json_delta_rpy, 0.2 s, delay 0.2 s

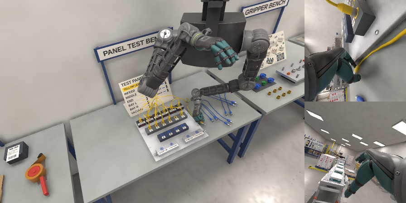R 439 58 738, 47 60 -65, 63 28 72, 96, tips 15 -12 123, 21 106 124, 4 106 125, -13 107 122. L 105 21 16, 30 60 -74, -90 44 0, 15, tips 15 -26 124, 15 -68 125, 6 -44 74, -10 -40 66. Base. Camera 1067 -33 1109, -70 -24 -68, -25 97 -9

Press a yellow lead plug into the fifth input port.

{"left": {"grip": 0.14, "thumb": {"thumb_x": -0.2, "thumb_y": -2.3, "thumb_z": -0.4}, "index": {"index_x": 0.0, "index_y": 1.3, "index_z": 0.0}, "ring": {"ring_x": 0.0, "ring_y": 0.0, "ring_z": -0.9}}}
